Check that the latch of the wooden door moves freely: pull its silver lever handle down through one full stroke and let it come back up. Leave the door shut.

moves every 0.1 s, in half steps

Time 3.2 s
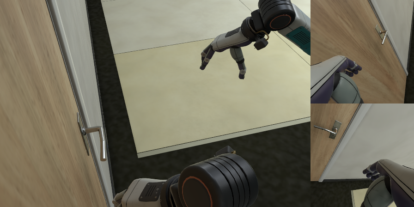C543 R542631424500600500410500543093t515490622i521603619m504605623r487605619l472601598e629629432 L493629313500600500590500457093t515510622i521397619m504395623r487394619l472399598e530641248

hold
Rt507504501i500503499m500501500
Rt534523501i501509496m500510498r500504498
Rt556553489i503523487m500522492r498514493l497504497
Rt550578469i505529479m500531485r497523486l494509493
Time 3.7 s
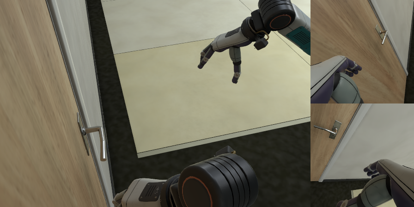C543 R542630424500600500410500543093t538503624i522610616m504611622r487608618l472602598e629629432 L493629313500600500590500457093t515510622i521397619m504395623r487394619l472399598e530641248

Rt514585455i504525479m501533477r496528479l491515487
Rt483564463l492514485
Rt477534481m500511489
Rt488511494r499505494l498503495
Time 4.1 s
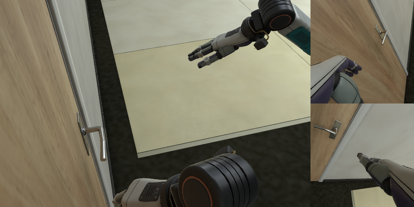C543 R542631424500600500410500543029t562600576i526639594m505648598r483638597l461619582e629629432 L493629313500600500590500457093t515510622i521397619m504395623r487394619l472399598e530641248

Rt494504499i500501498l499501499
R497504494500498503500t497502499
R491510487500494506500
R480520478501490510500
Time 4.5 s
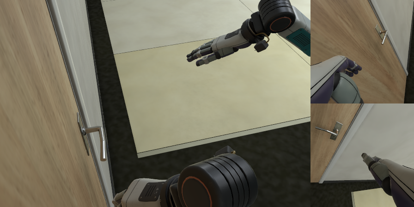C543 R541632422498600500409499541026t556604574i526640592m504649597r483641593l460620581e630630432 L493629313500600500590500457093t515510622i521397619m504395623r487394619l472398598e530641248

R469528469502486514500t499500500 L501498499
R462540459503482519500
R457550450502478523500
R456554446502478526500
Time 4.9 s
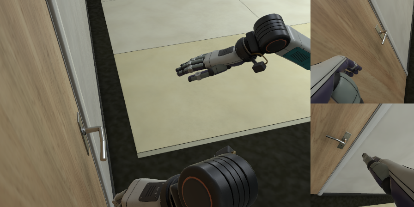C543 R532640414485599500405485528026t555604574i526640592m504649597r483641593l460620581e631638429 L493629313500600500590500457093t515510622i521397619m504395623r487394619l472399598e530641248

R456554443502478526500
R457556444503478524500
R456556448503478524500
R454554450502476526500
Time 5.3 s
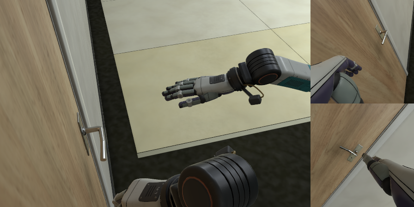C543 R521653401467594498406467511026t555604574i526640592m504649597r483641593l460620581e632649423 L493629313500600500590500457093t515510622i521397619m504395623r487394619l472399598e529641248

R450550451502476526500
R446546452503478524500
R441542453503478524500
R442534461502478523500
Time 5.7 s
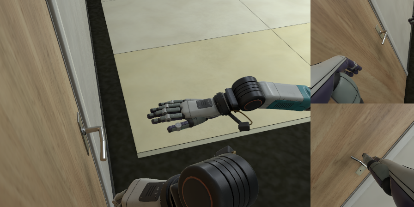C543 R508663390450587493414450494026t555604574i526640592m504649597r483641593l460620581e629657416 L493629313500600500590500457093t515510622i521397619m504395623r487394619l472399598e529641248

R443526471500482521500
R451516479501486518500
R465510486501490513500
R480504493501494507500
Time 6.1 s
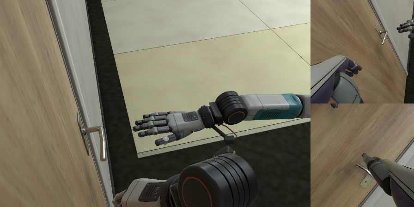C543 R497667385441580487422439483026t555604574i526640592m504649597r483641593l460620581e623658413 L493629313500600500590500457093t515510622i521397619m504395623r487394619l472399598e529641248

R493500498
hold
R501500499
hold
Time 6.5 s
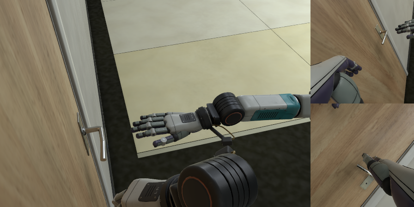C543 R496668385440579487423438482026t555604574i526640592m504649597r483641593l460620581e622658413 L493629313500600500590500457093t515510622i521397619m504395623r487394619l472399598e530641248

hold
hold
R504498502
hold
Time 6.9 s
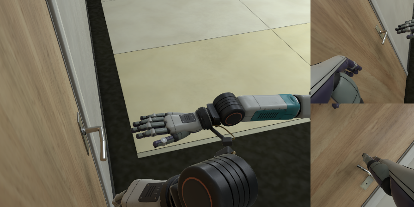C543 R496668384440579487423438483026t555604574i526640592m504649597r483641593l460620581e622658413 L493629313500600500590500457093t515510622i521397619m504395623r487394619l472399598e530641248

hold
hold
hold
R489498497
R473498495
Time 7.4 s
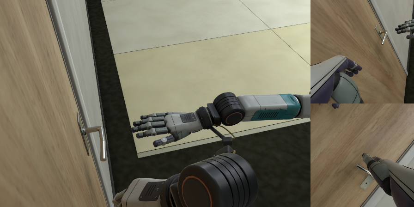C543 R496667384440579487423438483026t555604574i526640592m504649597r483641593l460620581e621658413 L494629313500600500590500457093t515510622i521397619m504395623r487394619l472399598e529641248

R455500489
R443500485
R434502484
R431508484
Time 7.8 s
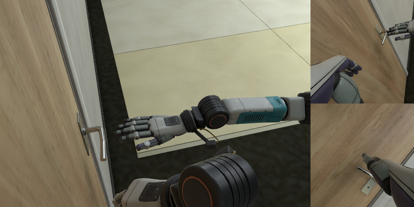C543 R483668382440579487423439483026t555604574i526640592m504649597r483641593l460620581e610656409 L493629313500600500590500457093t515510622i521397619m504395623r487394619l472398598e529641248

R436516486
R447524489
R464532493
R479536498501500501500
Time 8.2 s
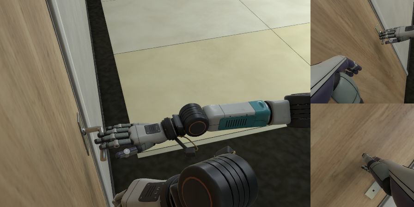C543 R471673379440579487423439482026t555604574i526640592m504649597r483641593l460620581e599652403 L493629313500600500590500457093t515510622i521397619m504395623r487394619l472399598e529641248

R488534505511500503500
R494530511524500505500
R497530514532500506500
R496532517535502506500
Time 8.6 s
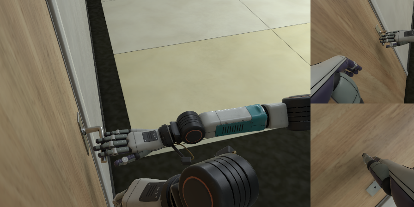C543 R469680382437578499426439473026t555604574i526640592m504650597r482643591l460620581e597653401 L494629313500600500590500457093t515510622i521397619m504395623r487394619l472399598e529641248

R495530518536502507500
R496528522536500507500r501497503
R496526525535500506500r501497504
R495524527537500505500i500499501m501499502
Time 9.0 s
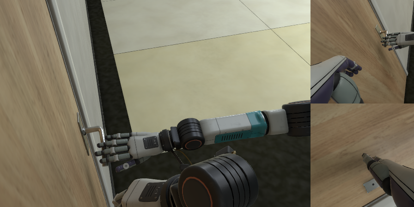C543 R468685387432570519430444457027t555604574i526640591m504650596r481643590l460620581e597656398 L493629313500600500590500457093t515510622i521397619m504395623r487394619l472399598e529641248

R493522528537500505500i500500501r502498504
R493520531535502506500m501499501r502496505
R491518532535502506500
R491520535537502505500i501501499m500499501r502496505
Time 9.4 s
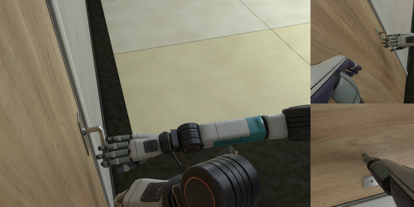C543 R466688394428558537433453443027t555604574i526641592m505650597r482643591l460620581e596657395 L494629312500600500590500457093t515510622i521397619m504395623r487394619l472399598e530641248

R491516532531502504500i501500500r502496505
R495514527523502501500r503495506
R496516522514502498500i500498502
Rm500497504r503494507
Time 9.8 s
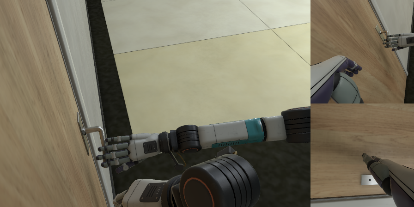C543 R464687398424547545437459434029t555604574i527644587m505652594r482643591l460620581e595657394 L494629312500600500590500457093t515510622i521397619m504395623r487394619l472399598e530641248

R499518514503506492500i501496505
R502518514i501494507m500496506r503494508
Ri501494508
Ri501494508m500495506r504493508
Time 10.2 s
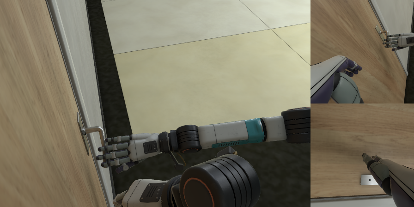C543 R465687398424546545436459434029t555604574i526643588m504652594r482643591l460620581e596657394 L494629312500600500590500457093t515510622i521397619m504395623r487394619l472399598e530641248

R498520515500506492500i501493508m500495506r504494507
R498518510493506490500i501494507m500495506
R500516503486504488500m500496505r504494507
R500512494477504486500i501495506m500496505
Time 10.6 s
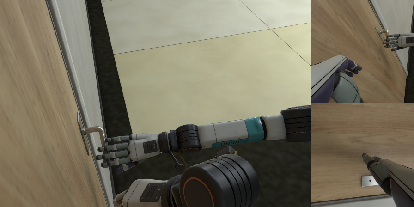C543 R465687396425552541436455438026t555604574i527640592m505649598r483642592l460620581e595657395 L494629312500600500590500457093t515510622i521397619m504395623r487394619l472399598e530641248

R501506483470504484500i501495505m500497503r503494507
R500500479468504486500i500496504
R500492476467504487500i500501500
R503490476467502487500i499504497m500502497r500495505
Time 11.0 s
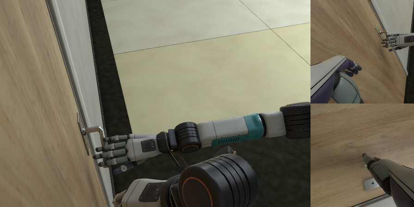C543 R465686389430566527431447451023t555604574i528637596m505647600r485640595l460620581e595655396 L494629313500600500590500457093t515510622i521397619m504395623r487394619l472399598e529641248

R501486477467502487500i499504496m500503497r499495505
R501486477465502488500
R501484477464500490500i500501498m500501499r498498502
R505482479465500488500i500501498l500500499
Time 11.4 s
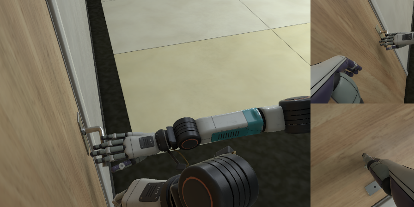C543 R466683383434575509428440465026t555604574i527640592m505649597r484638597l460621581e594652399 L494629313500600500590500457093t515510622i521397619m504395623r487394619l472398598e530641248

R507478480465500488500r499499501
R507478480465500491500r498500500l500499500
R506474483468500491500r498500499l500499501
R509468492475500493500r498501499
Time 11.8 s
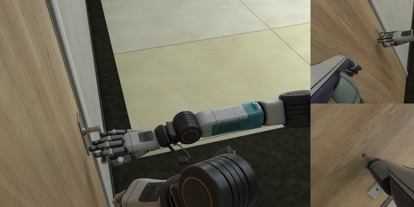C543 R467677379439579490424439480027t555604574i527641591m505649597r482639596l460620580e594649402 L493629313500600500590500457093t515510622i521397619m504395623r487394619l472398598e530641248

R516462499486500497500r499501499
R537462505r500501498l500499502
R556462511r500502498
R571472516r501502498l500500501
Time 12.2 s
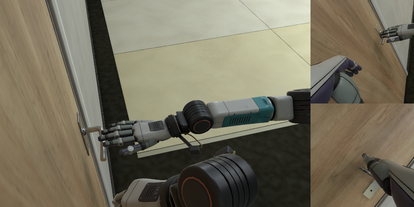C543 R477669380440579487423439482027t555604574i527641591m505649597r482641593l460619582e602651407 L493629313500600500590500457093t515510622i521397619m504395623r487394619l472399598e530641248

R580484516l500501499
R583490517
R581490515
R574494513499500499500
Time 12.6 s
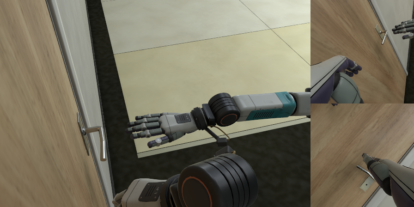C543 R495667384440579487423438483027t555604574i527641591m505649597r483641593l460620581e618655414 L493629313500600500590500457093t515510622i521397619m504395623r487394619l472399598e530641248

R562498511
R545500511
R529500506
R515498502
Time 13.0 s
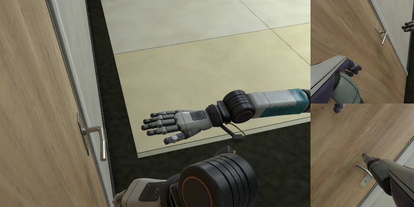C543 R504667386440579487423439483027t555604574i527641591m505649597r483641593l460620581e629655417 L494629313500600500590500457093t515510622i521397619m504395623r487394619l472399598e530641248

hold
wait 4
R500500500
R497500500
hold
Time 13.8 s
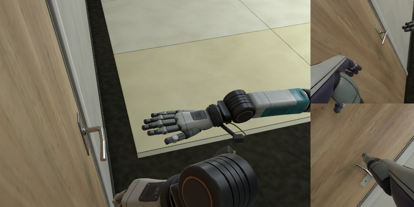C543 R503667386440579487423439483027t555604574i527641591m505649597r483641593l460620581e629655418 L493629313500600500590500457093t515510622i521397619m504395623r487394619l472399598e530641248

hold
hold
hold
hold
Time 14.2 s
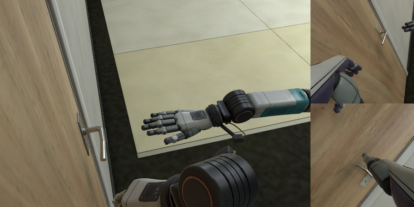C543 R503667386440579487423439483027t555604574i527641591m505649597r483641593l460620581e629655418 L493629313500600500590500457093t515510622i521397619m504395623r487394619l472399598e530641248

hold
hold
hold
hold
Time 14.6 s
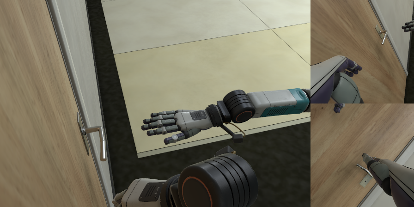C543 R503667386440579487423439483027t555604574i527641591m505649597r483641593l460620581e629655418 L493629313500600500590500457093t515510622i521397619m504395623r487394619l472398598e530641248

done
